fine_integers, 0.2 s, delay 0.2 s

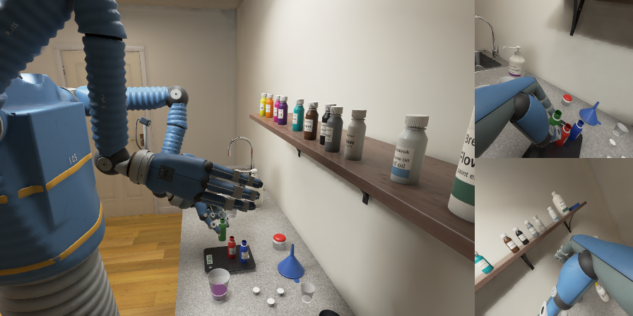R 649 -244 515, 81 43 -41, 50 -86 9, 154, tips 26 -17 196, 37 167 199, 7 168 200, -22 168 194. L 653 109 155, 50 -52 -69, -72 -70 0, 14, tips 27 -46 198, 29 -101 200, 11 -72 101, -18 -68 90. Camera 553 -909 781, 16 94 -29, 99 -17 0
64915,-24438,51522,-23634,-7107,-15721,15360,2634,-1723,19640,3710,16702,19851,697,16783,19960,-2206,16840,19372,65340,10910,15495,24322,-10260,10339,1428,2660,-4643,19768,2853,-10130,19993,1129,-7191,10138,-1830,-6815,9035

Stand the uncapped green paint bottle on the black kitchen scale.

64929,-24433,51519,-23601,-7117,-15748,15360,2631,-1722,19640,3712,16702,19851,695,16783,19960,-2208,16840,19372,65221,11051,9421,24433,-10226,10268,0,2750,-5531,19579,2963,-9311,19802,1125,-7139,10173,-1827,-6820,9025
